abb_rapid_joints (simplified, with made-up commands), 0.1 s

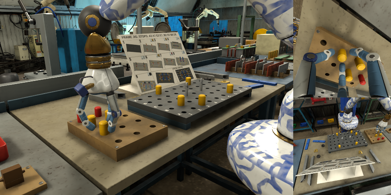R joints -31 35 14 90 -10 57 48, 445 331 59, 0 -1 -100, 100 0 0, 44, tips 0 -30 147, 26 15 146, -26 15 147. Torso joints 506. Base. Camera -33 635 298, 69 -66 -29, -70 -72 -2
MoveAbsJ [-30.6,35.3,14.5,89.7,-10.1,56.6,48.1], v10, fine, tool0;
g_MoveTo 44.4;
Set_thumb [0.0,-30.2,146.7];
Set_index [26.3,15.0,146.3];
Set_middle [-25.9,15.5,146.8];
Set_torso [505.7];
Set_base [0.0,0.0,0.0];

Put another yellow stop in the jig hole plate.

MoveAbsJ [-30.5,35.7,14.4,90.2,-10.1,55.5,48.1], v50, fine, tool0;
g_MoveTo 44.8;
Set_thumb [0.0,-30.1,146.7];
Set_index [26.4,15.0,146.3];
Set_middle [-25.8,15.5,146.8];
